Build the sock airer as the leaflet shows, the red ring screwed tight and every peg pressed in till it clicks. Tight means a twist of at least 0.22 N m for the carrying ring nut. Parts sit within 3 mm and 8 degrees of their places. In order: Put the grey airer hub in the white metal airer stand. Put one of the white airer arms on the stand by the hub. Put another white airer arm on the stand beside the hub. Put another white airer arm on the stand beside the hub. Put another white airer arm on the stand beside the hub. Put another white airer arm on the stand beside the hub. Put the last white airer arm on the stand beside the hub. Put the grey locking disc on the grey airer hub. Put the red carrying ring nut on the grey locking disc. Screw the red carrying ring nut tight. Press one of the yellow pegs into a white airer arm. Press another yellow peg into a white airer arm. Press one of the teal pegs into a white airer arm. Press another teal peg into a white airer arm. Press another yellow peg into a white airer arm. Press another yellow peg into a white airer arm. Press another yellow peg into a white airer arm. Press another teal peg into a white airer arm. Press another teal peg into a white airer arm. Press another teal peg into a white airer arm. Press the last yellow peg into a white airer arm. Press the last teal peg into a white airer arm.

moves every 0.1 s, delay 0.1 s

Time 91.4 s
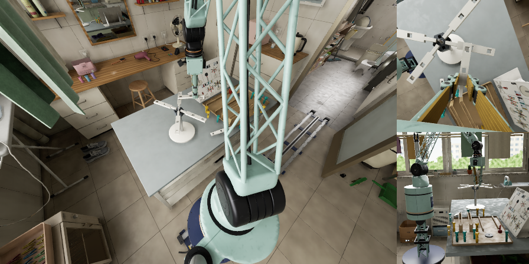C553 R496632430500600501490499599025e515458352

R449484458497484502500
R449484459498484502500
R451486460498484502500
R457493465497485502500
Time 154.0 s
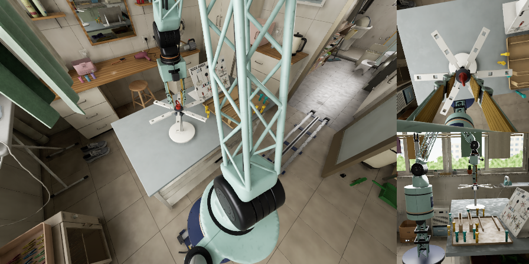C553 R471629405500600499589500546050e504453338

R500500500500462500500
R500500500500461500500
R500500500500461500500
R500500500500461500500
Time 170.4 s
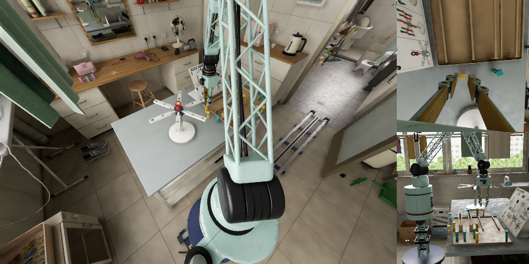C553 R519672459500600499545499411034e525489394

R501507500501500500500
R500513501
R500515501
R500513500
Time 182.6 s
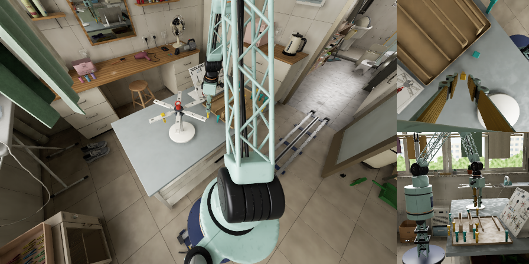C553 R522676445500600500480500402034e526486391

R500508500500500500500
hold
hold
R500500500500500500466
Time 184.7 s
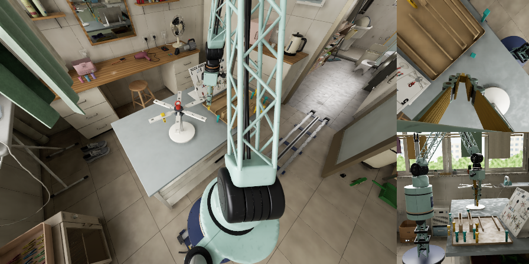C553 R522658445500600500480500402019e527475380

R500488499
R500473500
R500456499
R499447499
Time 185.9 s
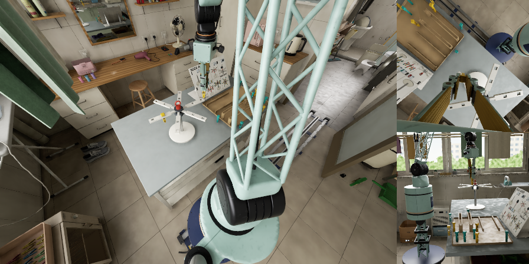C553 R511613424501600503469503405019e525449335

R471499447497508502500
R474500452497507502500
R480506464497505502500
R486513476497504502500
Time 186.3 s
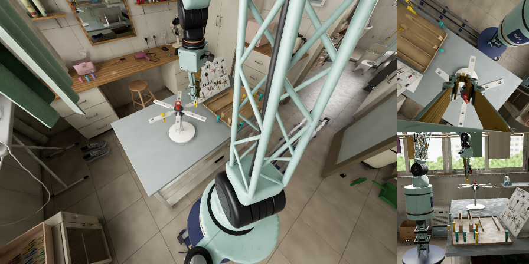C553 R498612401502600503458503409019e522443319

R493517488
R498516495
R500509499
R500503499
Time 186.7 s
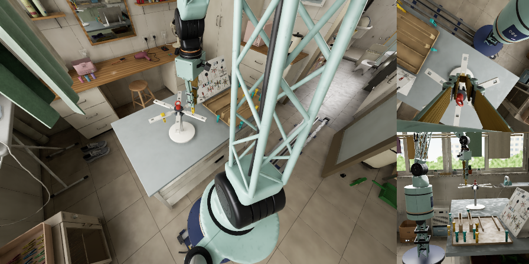C553 R495618393500600500455500411019e520444320

hold
hold
hold
R499504501
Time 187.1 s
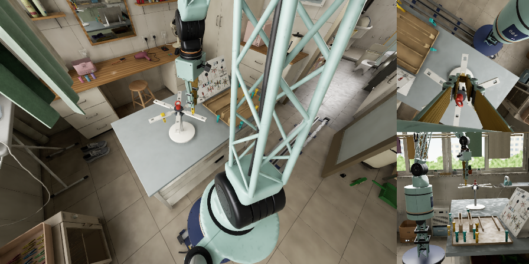C553 R495619393500600500455500411019e520444321

R499508501500500499500
R499510501
R500508500
hold
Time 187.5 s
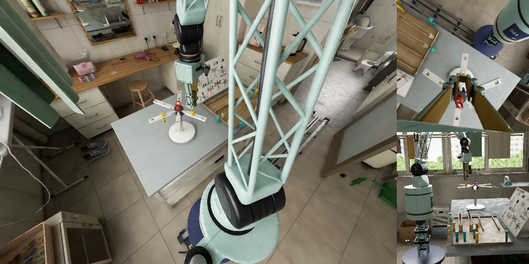C553 R494622394501600500455500411019e519445324

R500501499
hold
hold
R500510501
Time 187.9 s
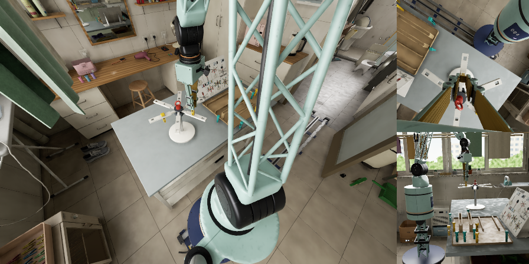C553 R494623393501600500455501411019e519446324

R500520501
R500524501
R500521500
R500516499
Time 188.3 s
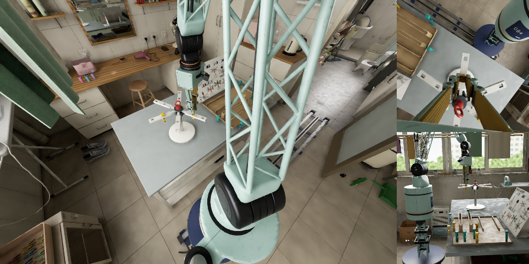C553 R494631394501600500455500411019e516448331

R499512499501501500500
R499509499
R500509499
R500505500
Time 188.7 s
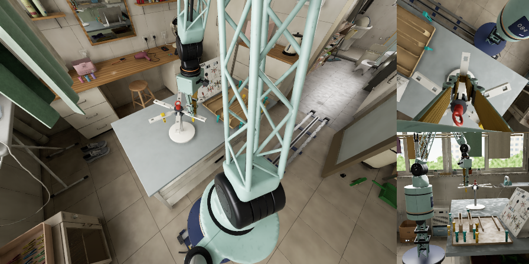C553 R494636393501600501454501411019e514450336

hold
R499504500499500499500
hold
hold
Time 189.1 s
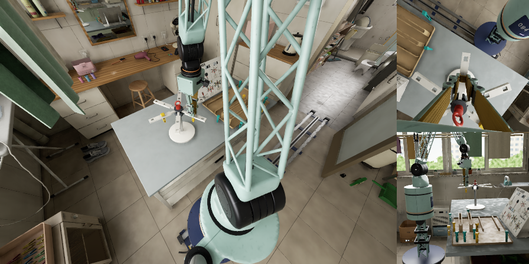C553 R494636393500600501454501411019e514450336

R499502500
R499501500499500499514
R499501500499500500512
R499501500500500500500
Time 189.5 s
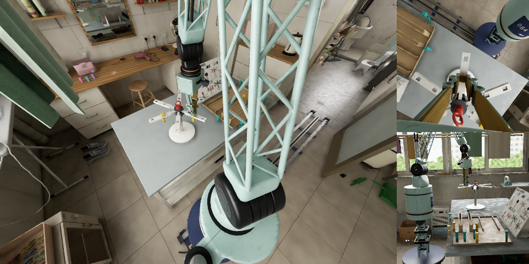C553 R494636393501600500454500411023e514450336

hold
hold
hold
R501488501
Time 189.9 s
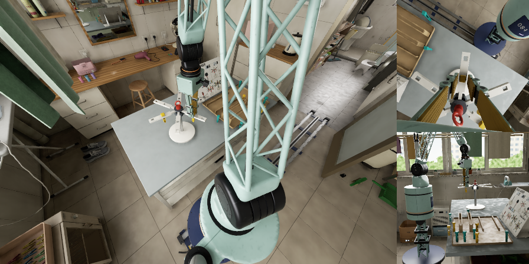C553 R494636393501600500454501411031e514450336

R502477502
R508475505
R514483513500500500505
R524499520499501500500
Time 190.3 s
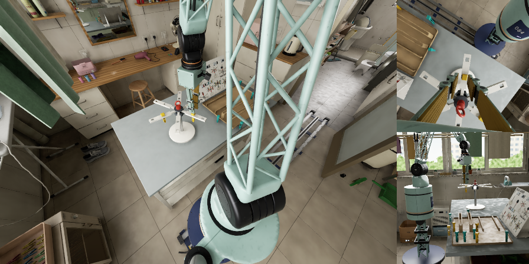C553 R496628395500600501454501411031e518447330

R532514526
R537527531
R539531532500501499500
R540532533
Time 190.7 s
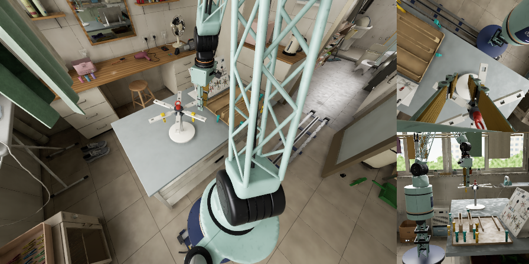C553 R511635407499600499453498412036e523451341

R540533533502502498500
R541533533
R540533533502501498500
R537535530502501498500
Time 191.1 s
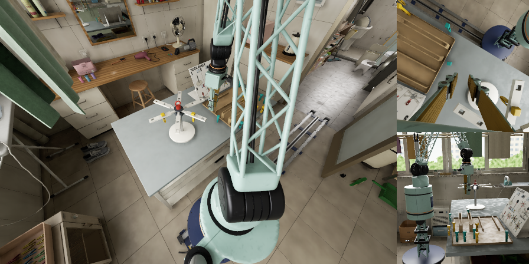C553 R528649422499600498451498413036e531461361

R532536526
R522536518502501498500
R513535510
R506529504
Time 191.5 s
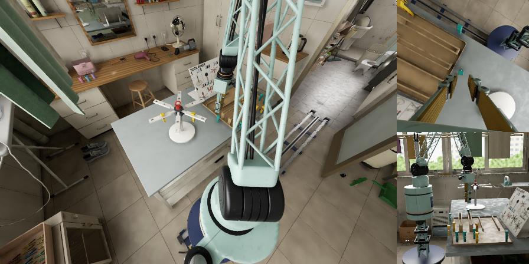C553 R539663431499600498450497413036e539474378

R502520501
R500509500
hold
R500500499
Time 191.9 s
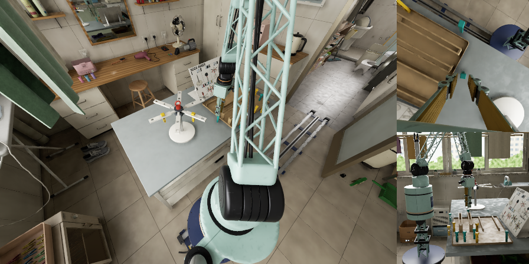C553 R541672433500600499450499413036e540480385

hold
hold
hold
R500506500501500500500
R500513500
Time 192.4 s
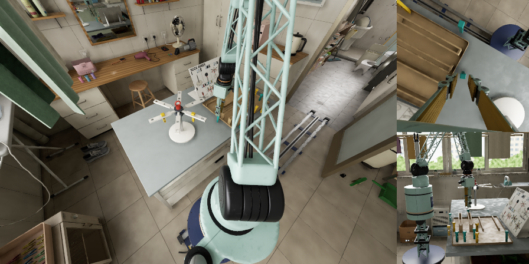C553 R541672432500600500450500414036e539480385

R500515500
R500513500
R500511500
R500510500
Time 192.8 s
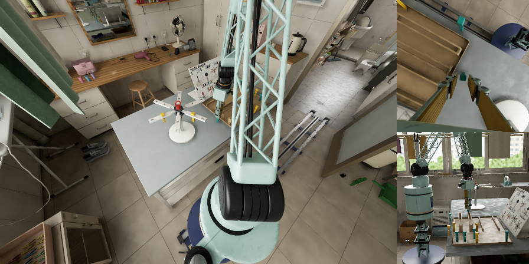C553 R541677432500600500450500414036e539483389

R500505500
hold
hold
R500500500500500500464
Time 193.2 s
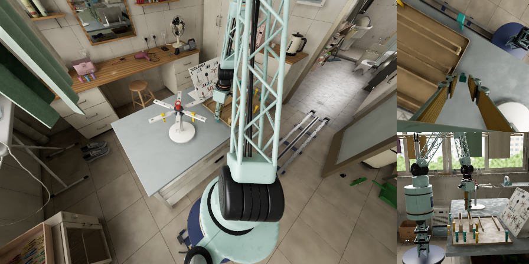C553 R541680432500600500450500414036e539485391

hold
hold
hold
hold
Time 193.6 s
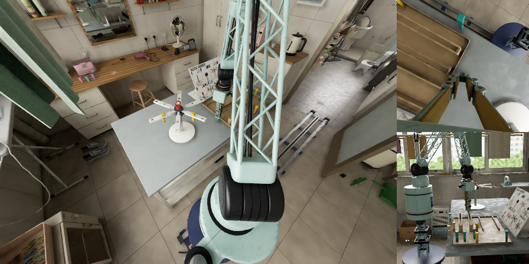C553 R541680432500600500450500414021e539485391

hold
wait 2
R500487501
R500472501
R500460499
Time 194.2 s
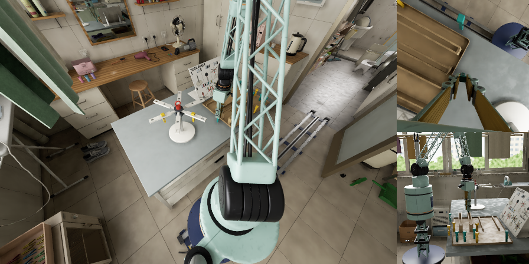C553 R541680432500600500450500414021e539484389

R500458500
R500465499
R500477500
R500490500
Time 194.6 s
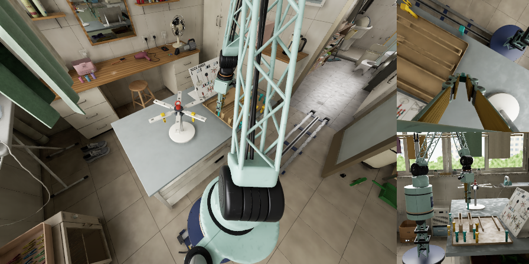C553 R541661433500600501450501414021e539472376

hold
hold
hold
R497489502500499500500
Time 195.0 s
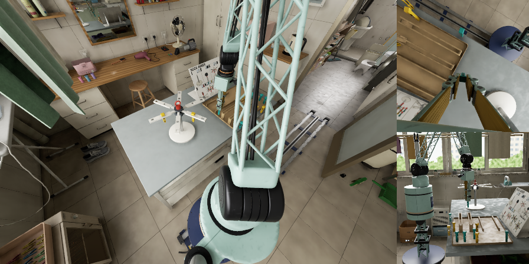C553 R541658432500600500450500414021e539471374

R491478506500498500500
R477474514500495500500
R464477524500491500500
R455477529499489500500
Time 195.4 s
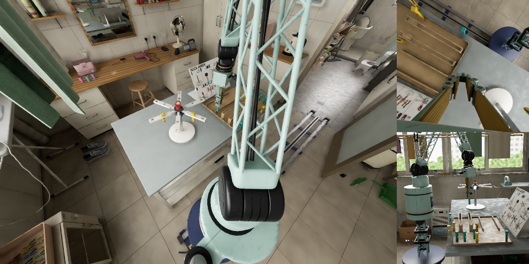C553 R538652434500600501452501412021e536467370

R452475531500488501500
R450474530500488501500
R448473526500488502500
R446471519501488502500
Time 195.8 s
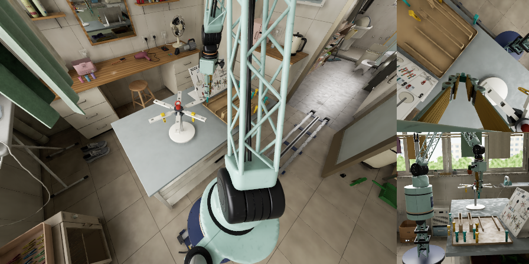C553 R518641447501600500468500405021e524468369

R445469512501488502500
R445467502501487502500
R446468495500487502500
R450469489499489502500
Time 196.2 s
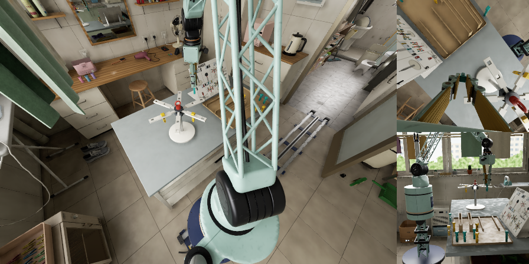C553 R494627453501600500486501401021e513466364

R456473489499491502500
R466485490499492502500
R475497493499494502500
R486509497499497501500
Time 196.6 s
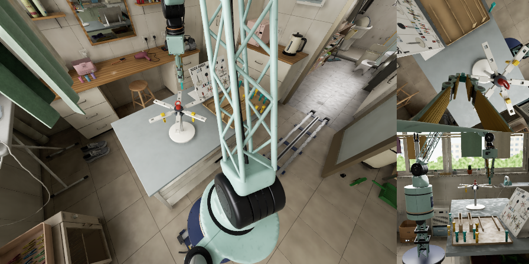C553 R472614449501600501503501400021e506462357

R494515499
R499511500
hold
hold
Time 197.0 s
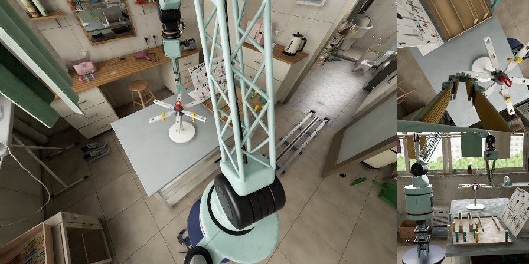C553 R468619448500600500506500400021e503464359

hold
hold
R500504500
R500508499501500501500
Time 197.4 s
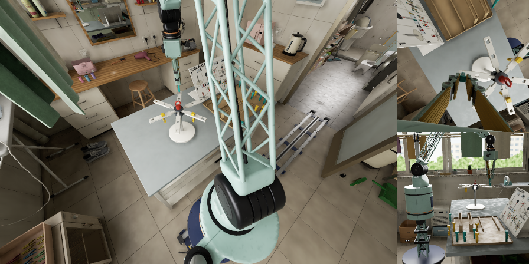C553 R469619448500600500506500400021e503464359

R500509500
R500506500
R500504500
hold
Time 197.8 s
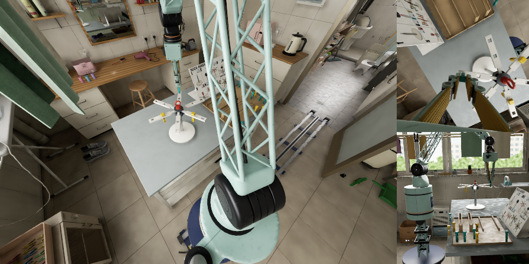C553 R469622448499600501506501400021e503465360

hold
hold
R500511500
R500522500
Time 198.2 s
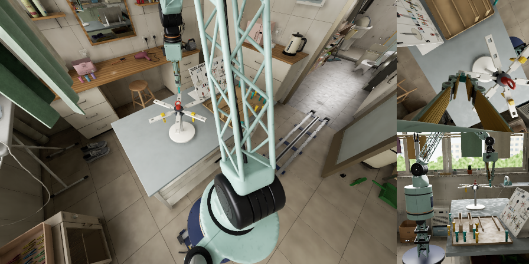C553 R469623448499600501506501400021e503465360

R500526500
R500521500
R501516500501501500500
R502512500
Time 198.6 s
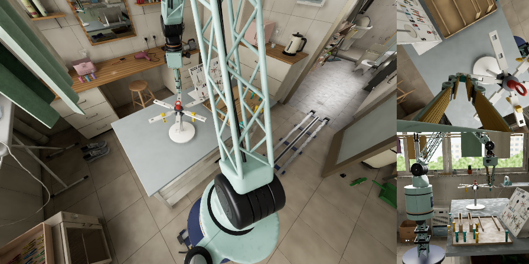C553 R469633448499600501506501400021e501469365

R502510499500501500500
R501510500
hold
hold
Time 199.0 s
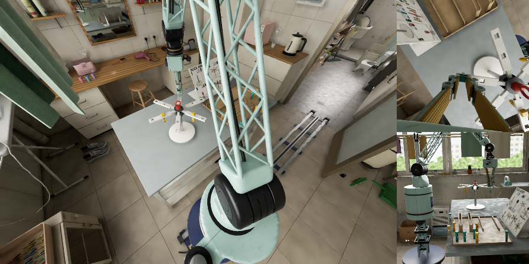C553 R469637448499600500504500400021e501471367

R500503499
hold
hold
R500501499
R500499499501500500515
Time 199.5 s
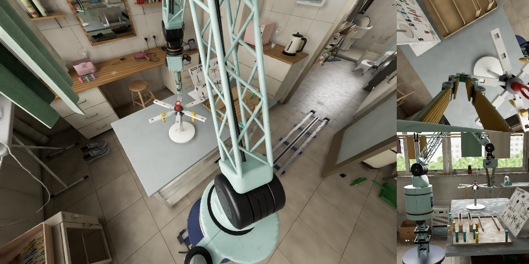C553 R469637448499600501504501400021e500471368

R500499499500500500512
hold
hold
hold
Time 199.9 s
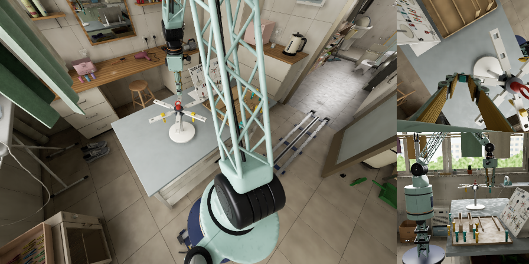C553 R469636447499600501504501400033e501470367

hold
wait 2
R502489501
R506478502
R517479505500498500500
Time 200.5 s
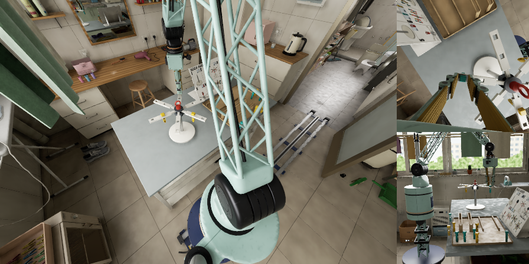C553 R470635447499600501504501400033e501470366

R529490511500496500504
R543503517500495500500
R553510519500494500500
R558514521500493500497
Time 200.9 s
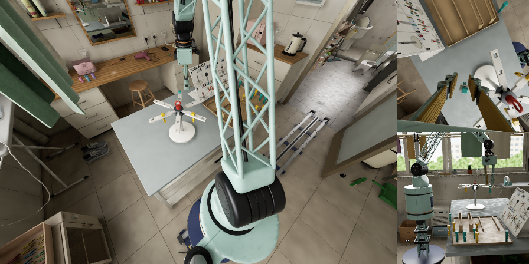C553 R482629452499600501509501400037e509468366

R559514521500493499500
R559514521500493498500
R558515522501493498500
R558515522501494498500
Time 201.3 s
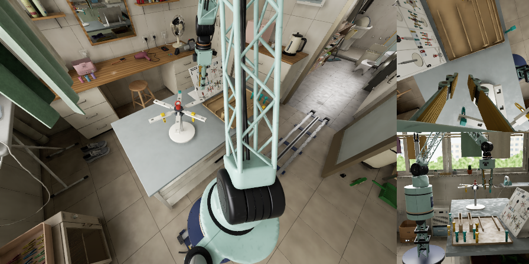C553 R511636463498600500522500402034e522472375

R559514521501494498500
R558514522501493498500
R559514521501493499500
R559514521501493499500
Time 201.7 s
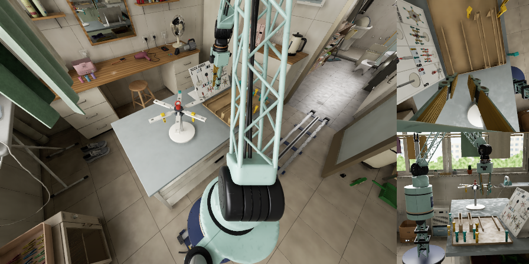C553 R536643473498600499532500405034e535479384

R559515522502493498500
R558515522502494498500
R558514522501494498500
R559515522501493498500
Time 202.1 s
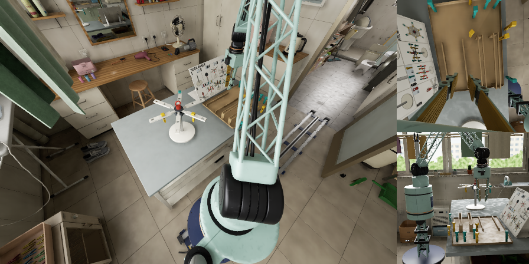C553 R563649482498600499542500409034e551488392

R558515522502493498500
R558514522502493498500
R558514522502493498500
R559515522502494498500
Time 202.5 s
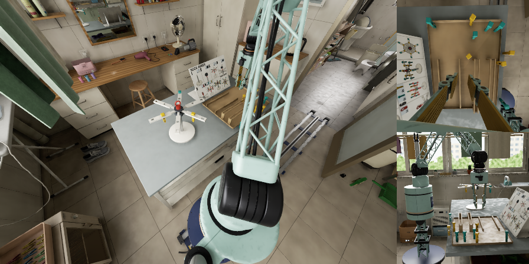C553 R589655492498600498552500414034e566500400

R558515521502494498500
R557515522502493498500
R555516522502493498500
R546519517502495498500
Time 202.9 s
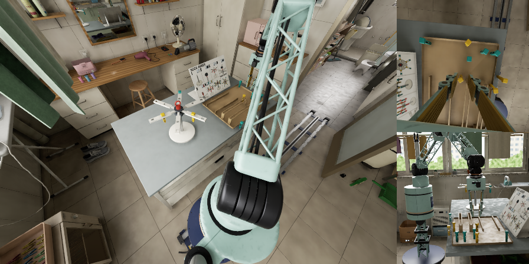C553 R614661502498600498560500420034e581514406

R533522513502496498500
R517521508
R506518503
R501510501
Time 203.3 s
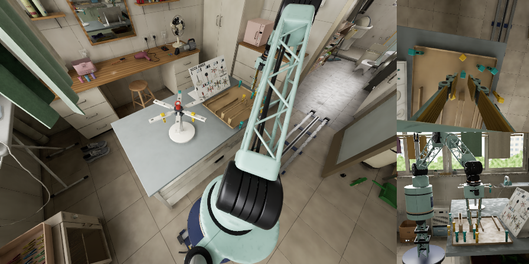C553 R626670506498600499564500423034e590528411

hold
hold
hold
hold
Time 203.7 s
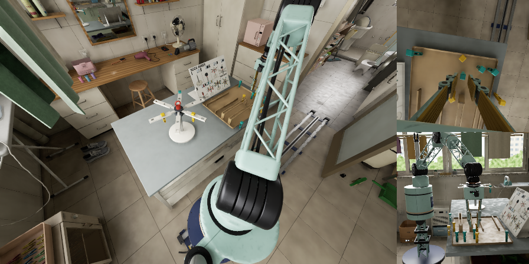C553 R627672507499600500564500423034e590529411

R499508500500501499500
R499515500500502499500
R499518501
R500514500
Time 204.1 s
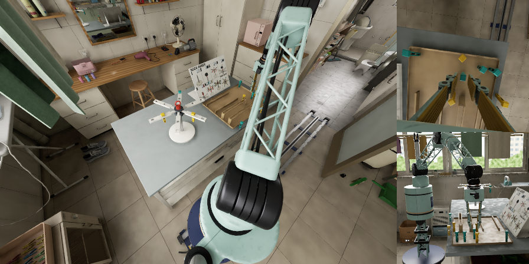C553 R626677506500600500563500422034e589530412

R500507500
hold
hold
R500500500500500500466
hold
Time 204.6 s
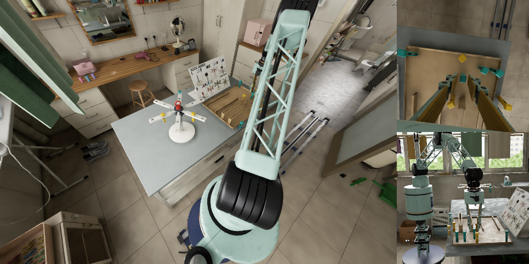C553 R626679506500600500563500422034e590532413

hold
hold
hold
hold
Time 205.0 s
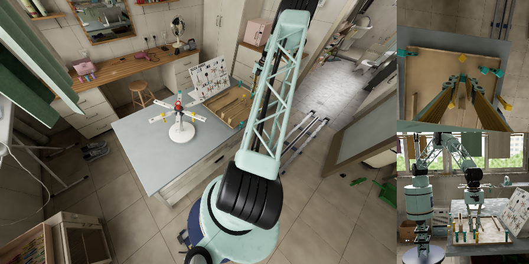C553 R626679506500600500563500422019e590532413

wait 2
R500487500
R500473500
R500460500
R500459500
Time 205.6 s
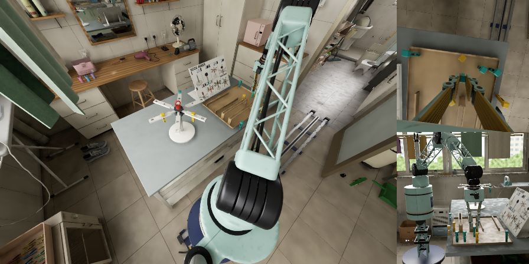C553 R626673507501600500563500422019e589529412

R500467500
R500478500
R500491501
hold
